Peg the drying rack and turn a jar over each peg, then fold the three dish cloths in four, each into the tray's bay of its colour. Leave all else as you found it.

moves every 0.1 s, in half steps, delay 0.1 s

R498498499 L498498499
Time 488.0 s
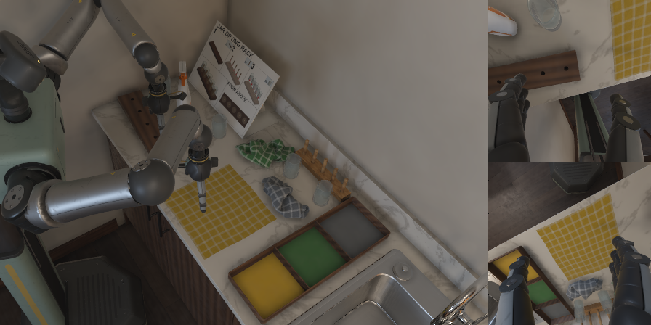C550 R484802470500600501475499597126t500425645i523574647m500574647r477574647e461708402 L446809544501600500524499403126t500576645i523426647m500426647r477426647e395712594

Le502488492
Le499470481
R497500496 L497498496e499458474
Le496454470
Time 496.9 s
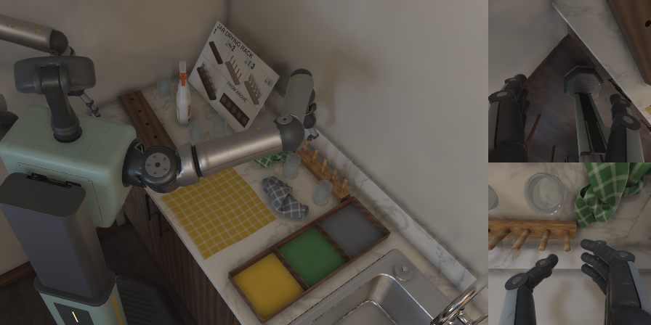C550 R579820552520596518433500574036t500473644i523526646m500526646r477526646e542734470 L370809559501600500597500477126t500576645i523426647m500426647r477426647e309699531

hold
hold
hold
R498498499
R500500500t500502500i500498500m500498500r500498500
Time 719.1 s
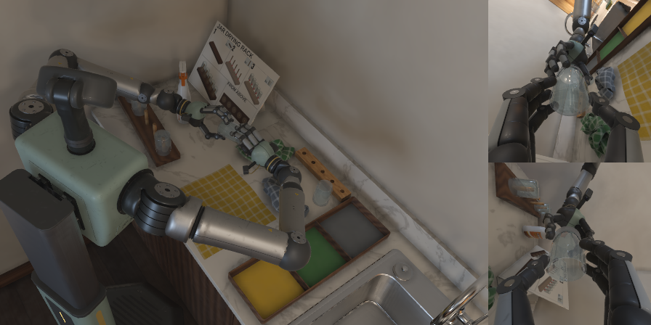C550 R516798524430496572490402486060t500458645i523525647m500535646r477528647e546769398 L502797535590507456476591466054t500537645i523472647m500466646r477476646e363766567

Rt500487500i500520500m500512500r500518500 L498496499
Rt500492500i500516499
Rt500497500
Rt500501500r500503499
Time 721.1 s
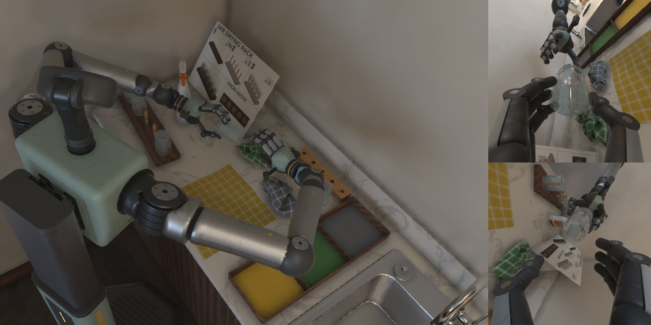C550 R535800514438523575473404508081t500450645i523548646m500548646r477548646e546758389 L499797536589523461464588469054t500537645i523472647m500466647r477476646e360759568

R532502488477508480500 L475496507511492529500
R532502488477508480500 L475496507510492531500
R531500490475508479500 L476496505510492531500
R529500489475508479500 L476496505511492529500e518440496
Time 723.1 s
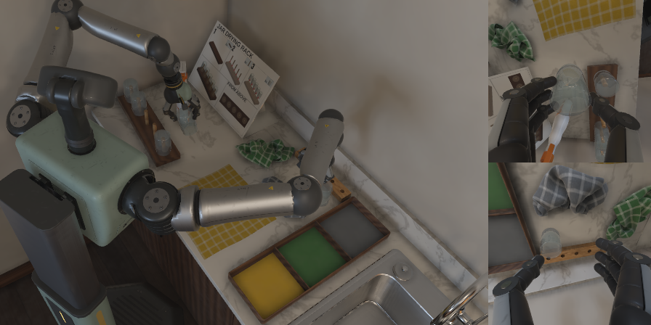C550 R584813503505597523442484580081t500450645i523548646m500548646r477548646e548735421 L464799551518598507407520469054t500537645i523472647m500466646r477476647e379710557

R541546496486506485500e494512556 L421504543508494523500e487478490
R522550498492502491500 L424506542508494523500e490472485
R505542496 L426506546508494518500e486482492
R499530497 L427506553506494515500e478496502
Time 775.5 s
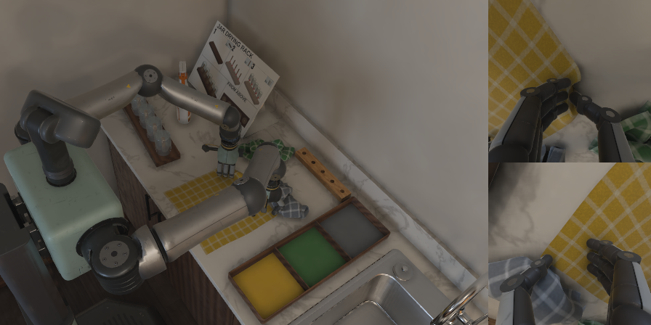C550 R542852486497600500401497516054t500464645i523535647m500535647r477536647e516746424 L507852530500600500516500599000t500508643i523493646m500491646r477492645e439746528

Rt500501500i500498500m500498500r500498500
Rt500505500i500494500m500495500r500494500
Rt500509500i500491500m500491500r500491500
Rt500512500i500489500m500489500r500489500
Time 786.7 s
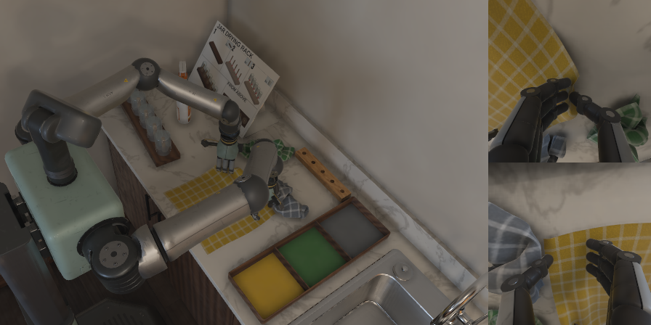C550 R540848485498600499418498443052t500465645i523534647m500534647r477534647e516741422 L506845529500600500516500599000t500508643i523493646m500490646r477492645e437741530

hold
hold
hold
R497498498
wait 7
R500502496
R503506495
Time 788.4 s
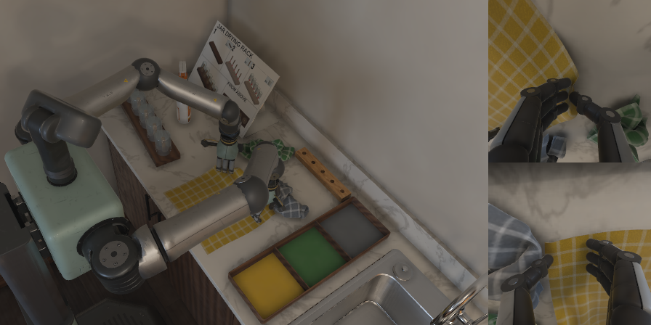C550 R541851484498600499419498442052t500465645i523534647m500534647r477534647e516743422 L506845529500600500516500599000t500508643i523493646m500490646r477492645e437741530

R499508497
R497504496
R497504496
hold
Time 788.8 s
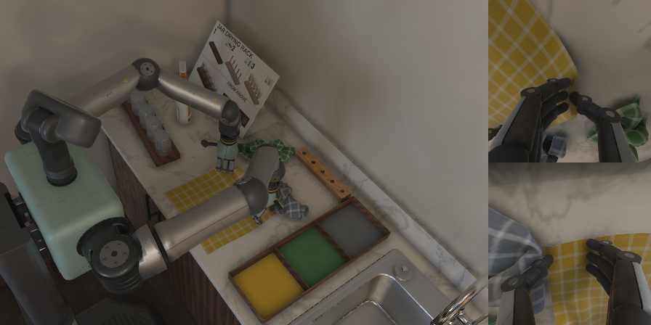C550 R542852483498600499419498442052t500465645i523534647m500534647r477534647e517744422 L506845529500600500516500599000t500508643i523493646m500490646r477492645e437741530

Rt500499500
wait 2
Rt500501500i500499500m500499500r500499500
Rt500505500i500495500m500495500r500495500
hold
Ri500495500m500495500r500495500
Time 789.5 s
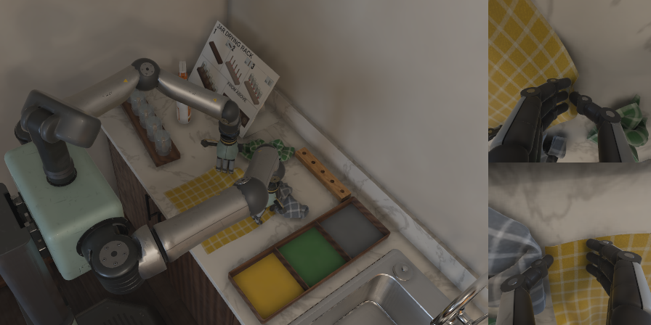C550 R542853484499600499419498442050t500465645i523534646m500533647r477533647e517744422 L506845529500600500516500599000t500508643i523493646m500490646r477492645e437741530

Rt500505500i500495500m500495500r500495500
Rt500505500i500495500m500495500r500495500
Rt500505500i500495500m500495500r500495500
Rt500505500i500495500m500495500r500495500
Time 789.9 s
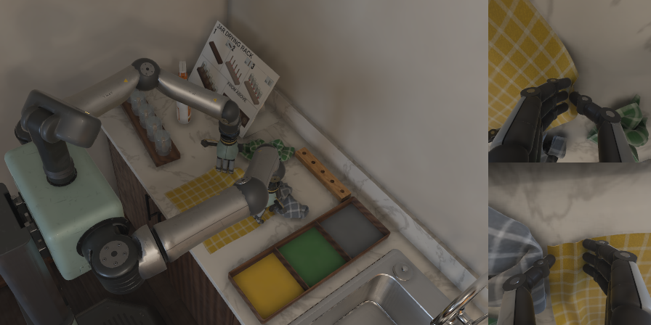C550 R542853484499600499419498442040t500469645i523527646m500527647r477527647e517744422 L506845529500600500516500599000t500508643i523493646m500490646r477492645e437741530

Rt500505500i500495500m500495500r500495500
Rt500505500i500495500m500495500r500495500
Rt500505500i500495500m500495500r500495500
Rt500505500i500495500m500495500r500495500
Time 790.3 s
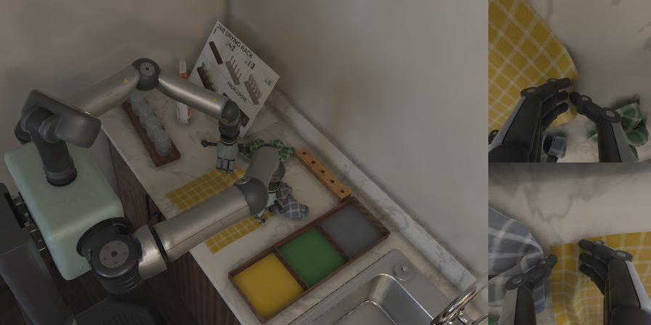C550 R542852484499600499419498442031t500472645i523522646m500521647r477522647e517744422 L506845529500600500516500599000t500508643i523493646m500490646r477492645e437741530

Rt500506500i500495500m500495500r500495500
Ri500495500m500495500r500495500
Rt500506500i500495500m500495500r500495500
Rt500506500i500495500m500495500r500495500
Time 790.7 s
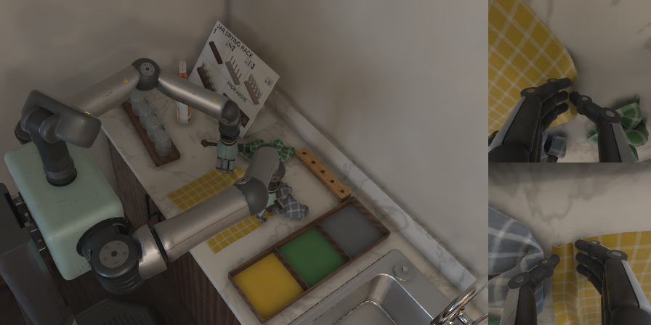C550 R542852484499600499419498442023t500476645i523517646m500517647r477517647e517744422 L506845529500600500516500599000t500508643i523493646m500490646r477492645e437741530

Rt500506500i500495500m500495500r500494500
Rt500506500i500495500m500495500r500494500
Rt500506500i500495500m500494500r500494500
Rt500507499i500495500m500494499r500494499
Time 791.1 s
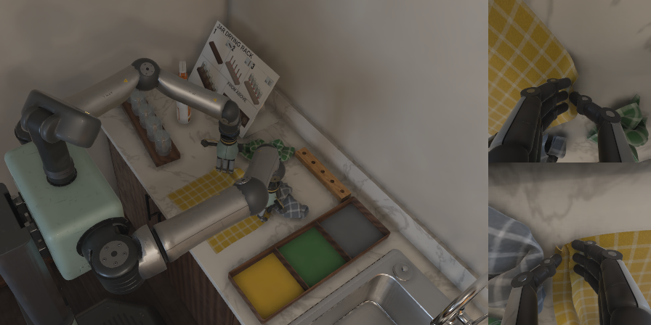C550 R542852484499600499419499442015t500479646i523512647m500512647r477512647e517744422 L506845529500600500516500599000t500508643i523493646m500490646r477492645e437741530

Rt500507499i500495500m500494499r500494499
Rt500507499i500495500m500494500r500494500
Rt500506500i500495500m500495500r500495500
Rt500506500i500495500m500494500r500495500
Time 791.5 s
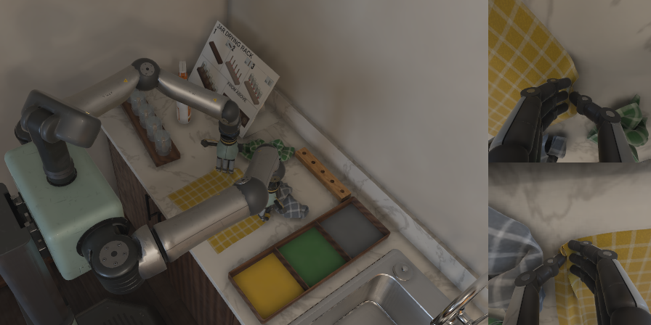C550 R542852484499600499419498442004t500485645i523506647m500506647r477505647e517744422 L506845529500600500516500599000t500508643i523493646m500490646r477492646e437741530

Rt500502499i500499500m500498499r500499499
Rt500506497i500498499m500495498r500496498
Rt500510496i500497498m500493497r500495498
hold
hold
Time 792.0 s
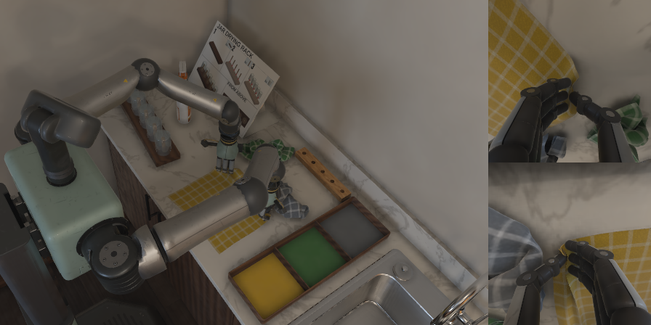C550 R542852483498600499419498442002t500486645i523501646m500505647r477501646e516744422 L506845529500600500516500599000t500508643i523493646m500490646r477492646e437741530

hold
Ri500499500
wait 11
R497496498 L498490499
R495488497 L497482498
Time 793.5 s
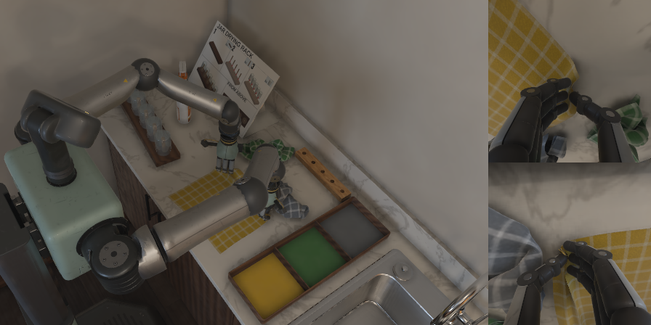C550 R542852483498600499419498442001t500487645i523500645m500506647r477501646e516744422 L506845529500600500516500599000t500508643i523493646m500490646r477492646e437741530

R496476495 L496472500
R495462493 L494462499
R495448493 L495450497
R495442493 L495446497
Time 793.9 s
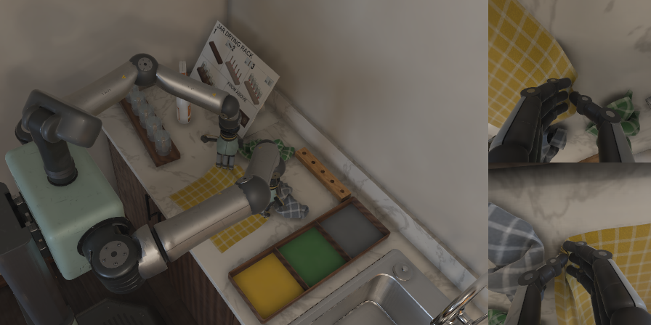C550 R541846483498600499419498442000t500488645i523500645m500506648r477500646e517741421 L506838529500600500516500599000t500508643i523493646m500490646r477492646e436738530

R494440494 L497442498
R494442494 L497442498
R496442495 L497444498
R497440496 L496442500
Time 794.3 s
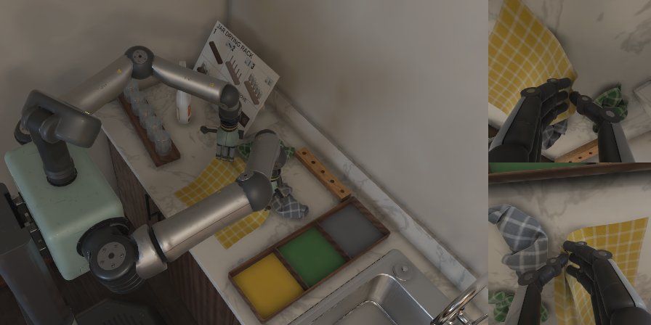C550 R540833482498600499419498442000t500488645i523500645m500506648r477500646e517733418 L505826529500600500516500599000t500508643i523493646m500490646r477492646e434731531

R496440495 L495442497e501468487
R496440495 L497442498e502466485
R497442494 L497444498e502470485
R496442495 L497442498e501466482
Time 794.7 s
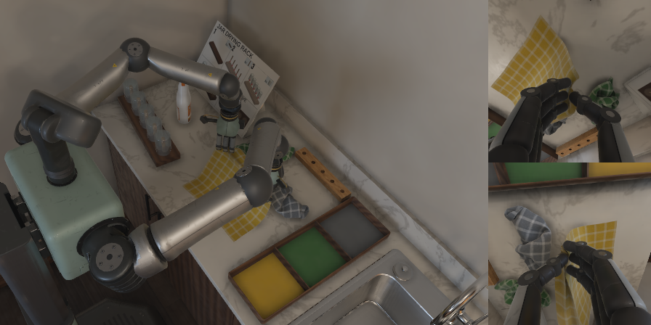C550 R540820482498600499419498442000t500488645i523500645m500506648r477500646e516725415 L505813529500600500516500599000t500508643i523493646m500490646r477492646e432723529

R496442495498500499500 L495444497e501462478
R496442495 L497442498e501464478
R496440495 L497442498e503470479
R496442495 L496444500e502470476
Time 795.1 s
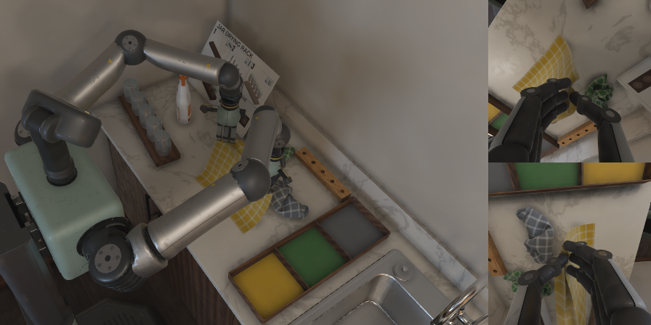C550 R539808482498600499419498441000t500488645i523500645m500506648r477500646e514718414 L505801529501600500516500599000t500508643i523493646m500490646r477491646e430714526

R496448495e479468504 L496448500e502468471
R496454495 L497454498e503474474
R497462496 L495462497
R497470496 L497470498
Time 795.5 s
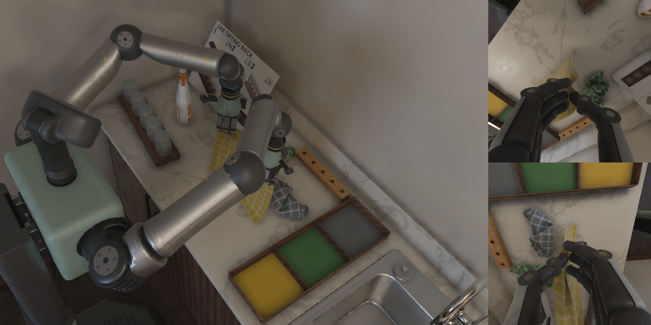C550 R539797481498600499419498441000t500488645i523500645m500506648r477500646e511711413 L505790528500600500516500599000t500508643i523493646m500490646r477491646e429707522

R497476496 L498478499
R497482496 L497484498
hold
hold
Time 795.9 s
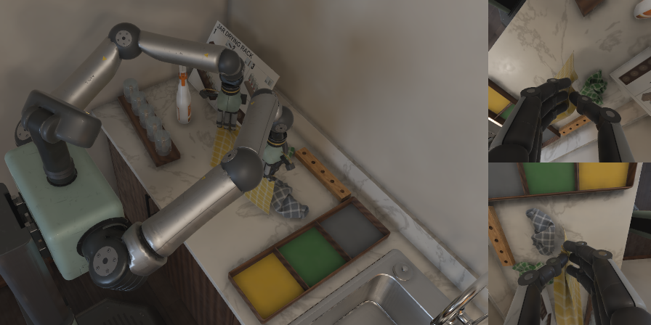C550 R539792481498600499419498441000t500488645i523500645m500506648r477500646e509708413 L505786528500600500516500599000t500508643i523493646m500490646r477491646e429705520

hold
hold
L497498501
hold
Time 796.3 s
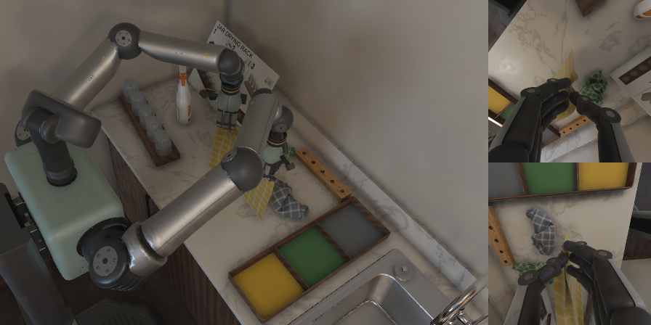C550 R539792481498600499419498441000t500488645i523500645m500506648r477500646e509708413 L505786528500600500516500599000t500508643i523493646m500490646r477491646e429704520

L497498498
hold
hold
hold
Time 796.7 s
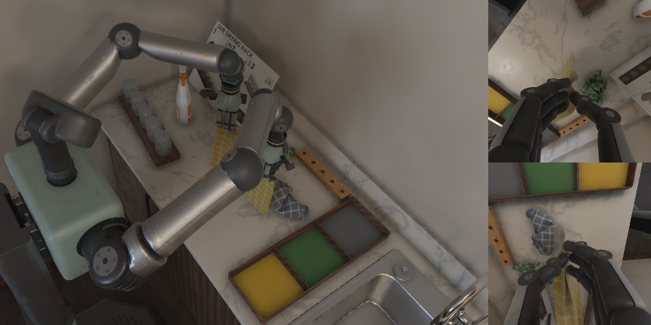C550 R539792481498600499419498441000t500488645i523500645m500506648r477500646e509708413 L505786528500600500516500599000t500508643i523493646m500490646r477491646e429704520

hold
hold
hold
hold
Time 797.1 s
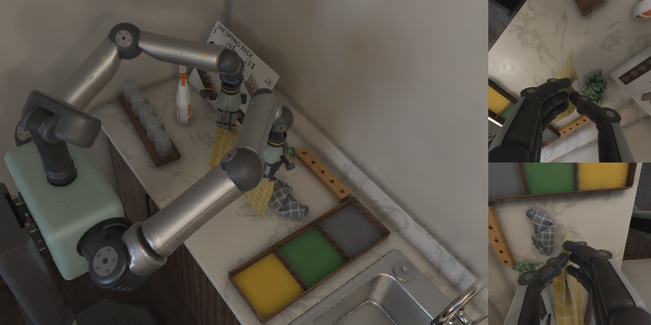C550 R539792481498600499419498441000t500488645i523500645m500506648r477500646e509708413 L505786528500600500516500599000t500508643i523493646m500490646r477491646e429704520

hold
hold
hold
hold
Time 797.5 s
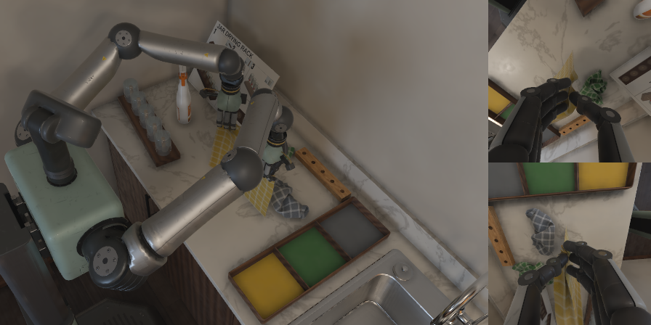C550 R539792481498600499419498441000t500488645i523500645m500506648r477500646e509708413 L505786528500600500516500599000t500508643i523493646m500490646r477491646e429704520

hold
hold
hold
hold
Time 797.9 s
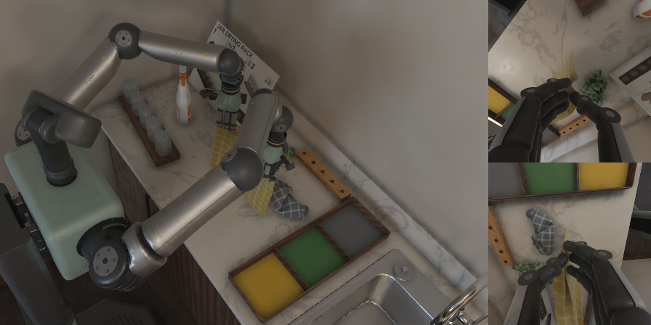C550 R539792481498600499419498441000t500488645i523500645m500506648r477500646e509708413 L505786528500600500516500599000t500508643i523493646m500490646r477491646e429704520

hold
hold
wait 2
R494500494 L497504498
R489504491 L495512497
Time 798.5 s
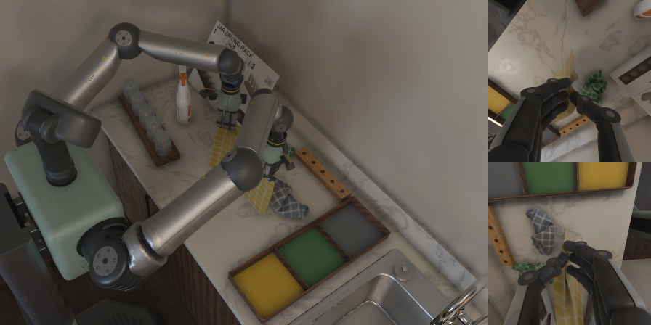C550 R539792481498600499419498441000t500488645i523500645m500506648r477500646e509708413 L505786528500600500516500599000t500508643i523493646m500490646r477491646e429705520

R485508487 L490518494
R479510484 L484522491
R472514480 L478524486
R469516478 L473524483
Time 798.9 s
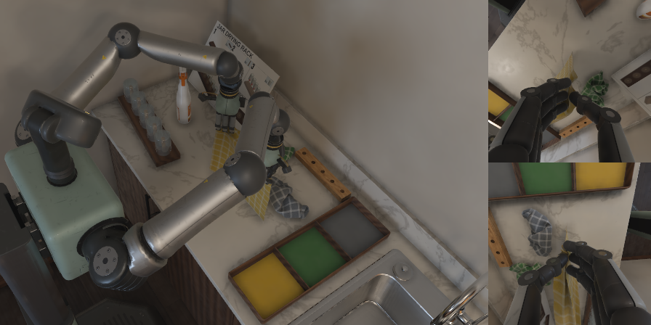C550 R536794479498600499419498441000t500488645i523500645m500506648r477499646e511708410 L503790527500600500516500599000t500508643i523493646m500490646r477491646e428706522

R468518475 L468524480
R468518475 L465522476
R470518476 L465518476
R469518478 L466518479
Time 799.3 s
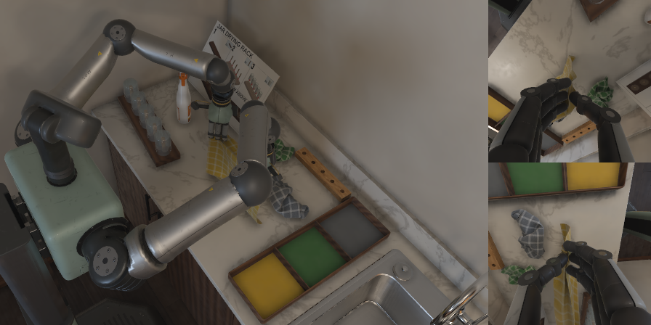C550 R530798474498600499419498441000t500488645i523500645m500506648r477499646e514709404 L497795523500600500516500599000t500508643i523493646m500490646r477491646e423707528

R468518475 L466518479
R470518476 L465518476
R470518476 L465518476
R470518476e507504488 L466520479
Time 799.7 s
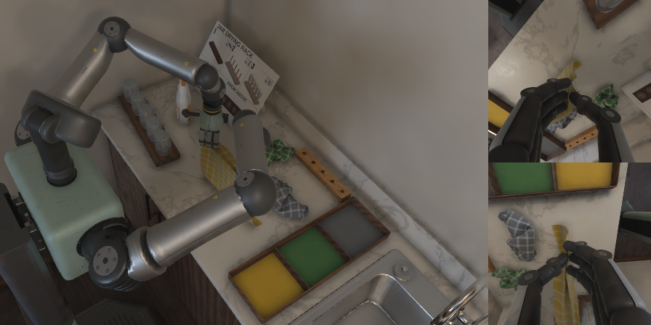C550 R523803470498600499419498441000t500488645i523500645m500506648r477499646e517710399 L490799518501600500516500599000t500508643i523493646m500490646r477491646e418709532

R472522477 L467522477
R472524480 L469524478e493506508
R476528482 L471526482
R476530482 L473530483
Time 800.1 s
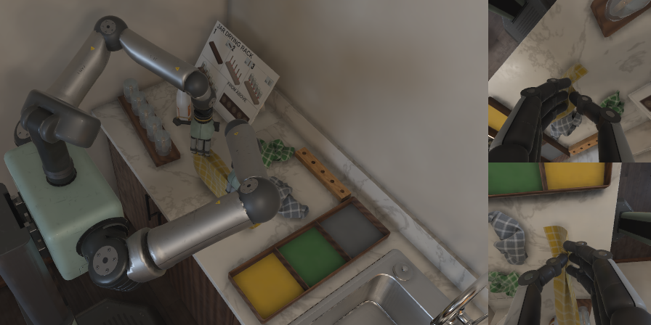C550 R516808465498600499419498441000t500488645i523500645m500506648r477499646e519713395 L483805513501600500516500599000t500508643i523493646m500490646r477491646e415710536

R478530483 L475532484
R479532484 L475534484
R479534484 L477534485
R479532484 L477534485
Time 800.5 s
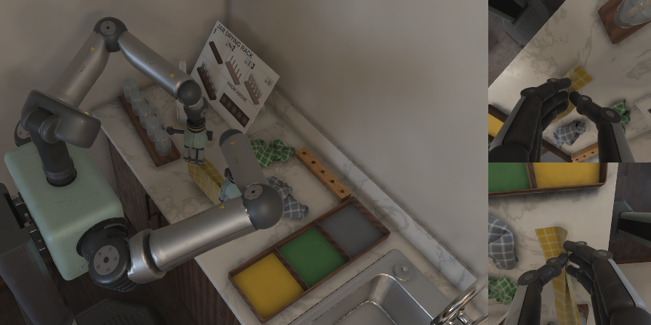C550 R512815462498600499419498441000t500488645i523500645m500506648r477499646e521715394 L479812510500600500516500599000t500508643i523493646m500490646r477491646e414713538

R479532484 L477534485
R479532484 L477534485
R479530484 L477532485
R478532483e505514503 L477534485
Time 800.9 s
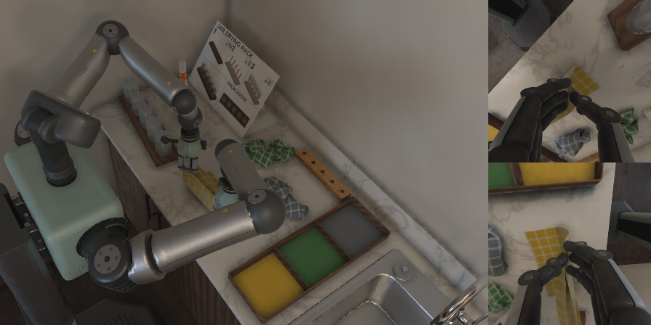C550 R508823459498600499419498442000t500488645i523500645m500506648r477499646e523720394 L474820506500600500516500599000t500508643i523493646m500490646r477491646e415718540

R479532484e505514503 L477534487
R481532485e507520504 L476534486
R483528486e506518501 L478528486
R486522488e503512502 L484524488
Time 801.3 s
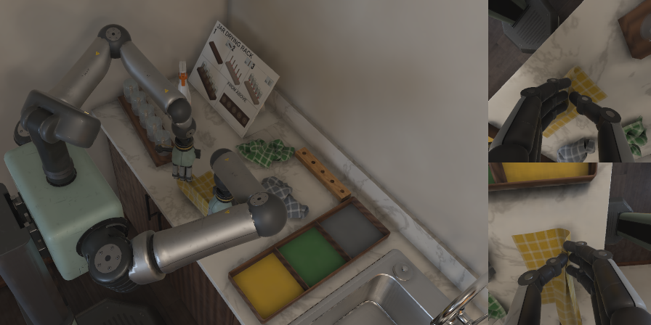C550 R503830455498600498419498441000t500488645i523500645m500506648r477500646e524724394 L469828503501600500516500599000t500508643i523493646m500490646r477491646e416722542

R487516490 L486518492
R491510492 L490512494
R496504495
hold
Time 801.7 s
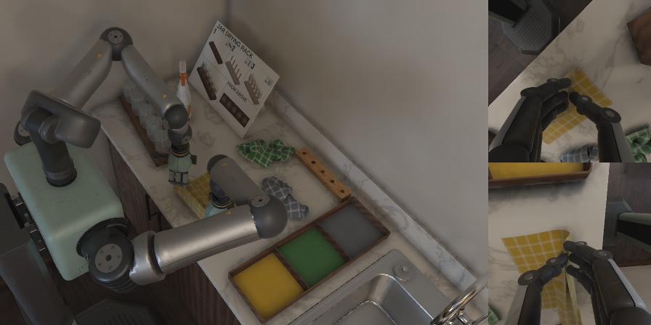C550 R501834454498600499419498441000t500488645i523500645m500506648r477500646e524725395 L467832501500600500516500599000t500508643i523493646m500490646r477491646e416724542

hold
hold
hold
R503500502 L504500505
R510504506 L510502510
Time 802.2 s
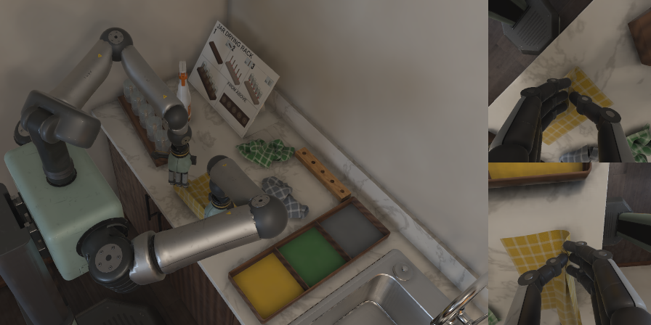C550 R501834454498600499419498441000t500488645i523500645m500506648r477500646e524725395 L467832501501600500516500599000t500508643i523493646m500490646r477491646e416724542

R517508510 L519504515e514502492
R522508514 L525506521e515498490
R523510515 L528508523e517506491
R523512515 L528508523
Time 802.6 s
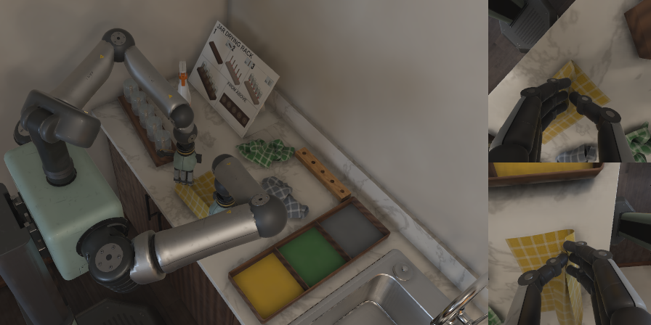C550 R506836457498600498419498442000t500488645i523500645m500506648r477500646e525726396 L472833505500600500516500599000t500508643i523493646m500490646r477490646e418724541

R522512514500498500500 L527508522
R522512514 L527510522502498501500
R522514514503498499500 L525514521502496501500
R521516512503496499500 L524518518500496500500
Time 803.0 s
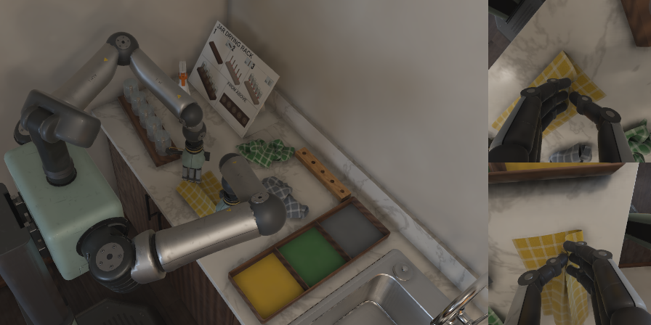C550 R511839460498600498419497441000t500488645i523500645m500506648r477500646e524728399 L478836510500600500515500599000t500508643i523493646m500490646r477490646e421726540

R521516512500496500500 L522520517500494500500
R518518513500496500500 L521522519
R518520513501494498500 L520526518501496498500
R517522510 L519526515501494498500
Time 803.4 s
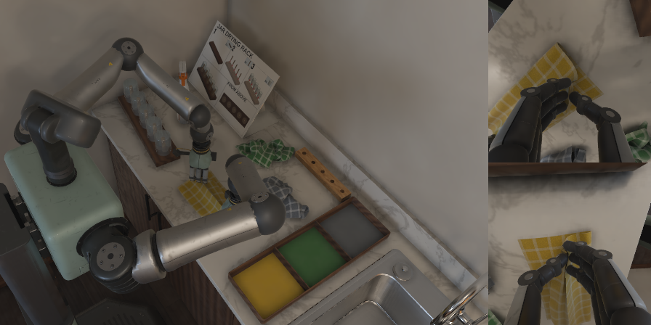C550 R516844464498600499422498438000t500488645i523500645m500506648r477499646e524732402 L484842514500600499511501599000t500508643i523493646m500490646r477490646e425731539

R516518509500496500500 L515524513
R512516507 L514520512
R510514503 L510518510
R506514501 L505516507502498501500
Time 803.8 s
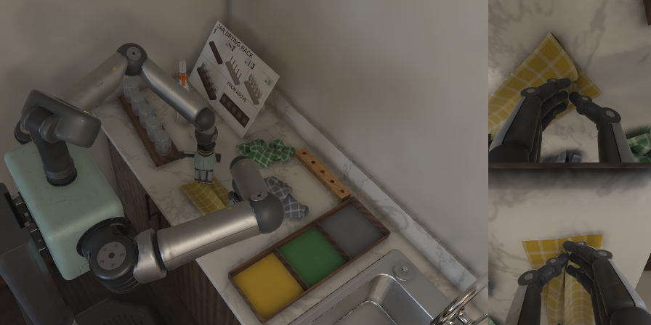C550 R519848466498600499423498436000t500488645i523500645m500506648r477499646e524735404 L488847516500600499510501600000t500508643i523493646m500490646r477490646e427735538

R503510502 L504512505
R503506499 L503508504
R501502498
hold
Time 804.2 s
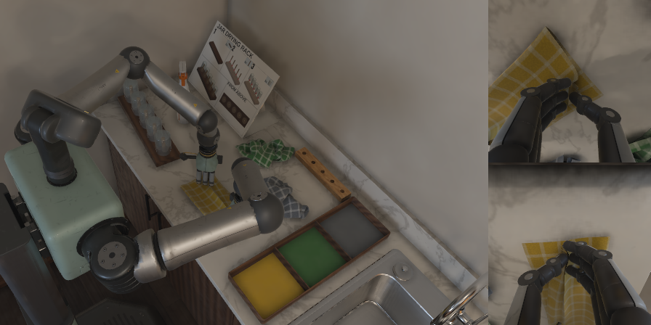C550 R519850466498600499423498436000t500488645i523500645m500506648r477499646e524736405 L488849517500600500509500600001t500508643i523493646m500490646r477490647e428737537

hold
R499504497 L497502501
R499508497 L499506502
L499506502
hold
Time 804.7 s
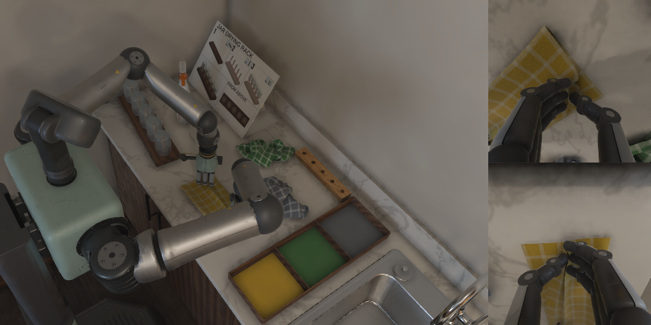C550 R519851466498600499423498436000t500488645i523500645m500506648r477499646e524737405 L488850517500600500509500600001t500508643i523493646m500490646r477490647e429737537

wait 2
Rt500504498i500503501m500496498r500502500 Lt500499500i500498500m500501499r500501499
R502500501t500492500i500516503m500509500r500516502 L498498503t500509501i500489501m500492500r500493500
Rt500479500i500525502m500521499r500525501 L500498504t500520502i500480501m500483500r500484500
R501498503t500475500i500528501m500526499r500528501 L501496503t500523502i500479501m500482501r500483501
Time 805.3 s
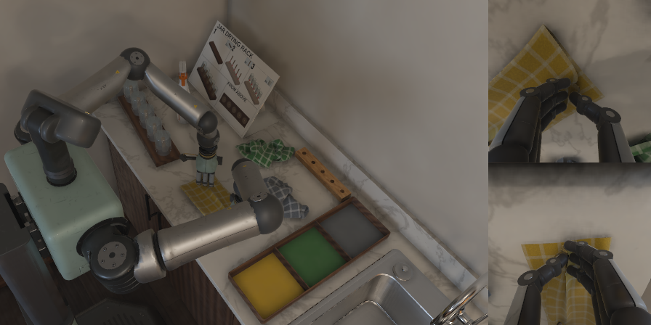C550 R520851466498600499423498436001t500488645i523503646m500507648r477502646e524737405 L488850517500600500509500600003t500509643i523491646m500489646r477489646e429738537

R503496504 L499496502m500485500r500485500
Ri500515499m500514499r500516499 Li500492500m500492500r500492500
R502498501 L499498502
R503498502m500504500r500506500
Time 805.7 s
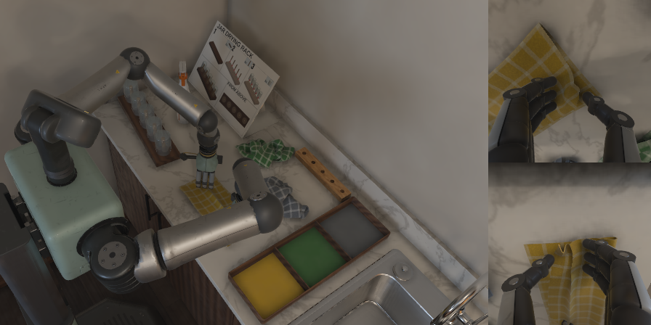C550 R520851467498600499423498436049t500465645i523530647m500532647r477529647e524737406 L488850518500600500509500600042t500530645i523471647m500471646r477471647e428738537

R503498502 L500498500
R501498503 L499498502
R501498503i500501500 L499498502
R502498501 L499498502
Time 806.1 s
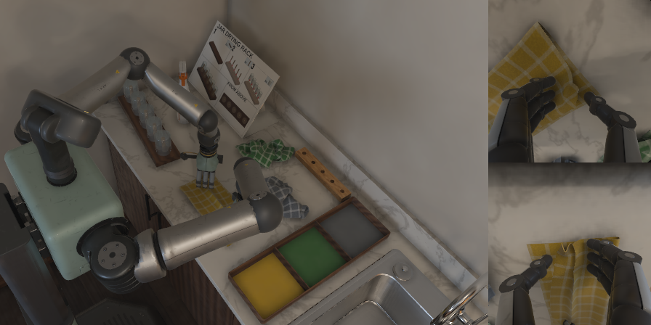C550 R521851468498600499423498436055t500463645i523535647m500535647r477535647e524737406 L489850519500600500509500600045t500532645i523470647m500470646r477470647e428738537

R502498501
R502498501 L499498502
R502498501
R503498502 L499498502
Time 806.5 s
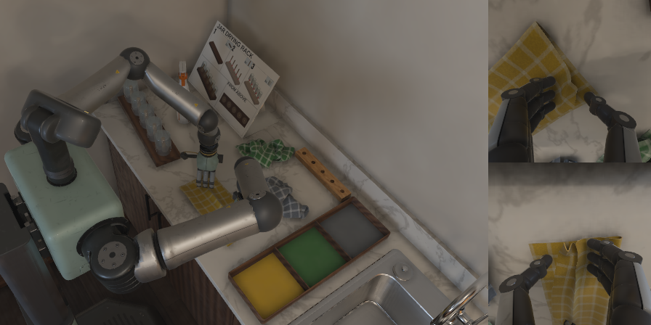C550 R522851468498600499423498436055t500463645i523535647m500535647r477535647e524737407 L489850519500600500509500600045t500532645i523470647m500470646r477470647e428738537

hold
R501498503 L497498501
hold
hold
